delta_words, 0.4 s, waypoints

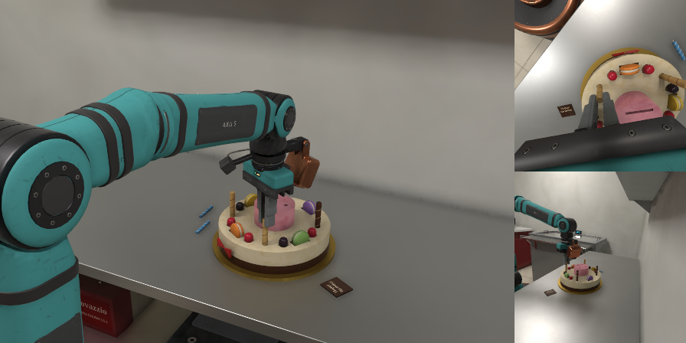R 25 567 982, 0 100 0, -57 0 82, 11. Camera 1489, 0 43 91, 100 -1 0

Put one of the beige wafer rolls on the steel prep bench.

R right 1 up 40 tipaway 1 close 3
